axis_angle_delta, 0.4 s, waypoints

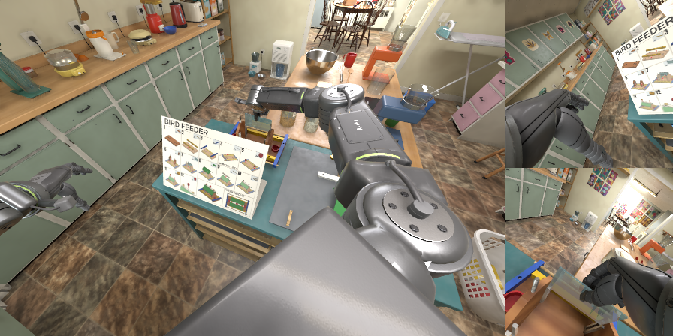R 660 -449 152, 16 5 -99, 55 -83 5, 0, tips 12 34 105, 21 45 105, 6 45 106, -8 36 47, -18 35 43. L 532 172 276, 25 -7 -97, -93 25 -26, 81, tips 13 10 103, 18 -89 104, 3 -90 105, -11 -90 102, -24 -88 86. Base. Head -35 52. Camera 116 -44 640, 50 -35 -79, -57 -82 0

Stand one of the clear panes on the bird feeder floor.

right position: 0.1 0.0 -0.4; rotation: -0.75 0.67 -0.02 0.4; thumb: 0.2 1.9 -0.7; index: -0.3 -0.7 -0.3; middle: -0.2 -0.9 -0.5; ring: 0.0 -0.1 0.0; little: 0.1 -0.1 0.1
left position: 0.0 0.0 0.0
base: 0.0 0.0 0.0
